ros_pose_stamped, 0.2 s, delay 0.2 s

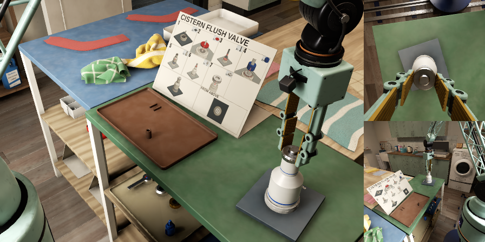R 587 -443 200, 0 0 -100, 41 91 0, 51. Camera -86 -675 793, 60 52 -61, 66 -76 0
pose: {position: {x: 0.5868, y: -0.4430, z: 0.1995}, orientation: {x: -0.208, y: -0.978, z: 0.000, w: 0.001}}
gripper: {position: 0.0509}

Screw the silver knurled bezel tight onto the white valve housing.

gripper: {position: 0.0659}
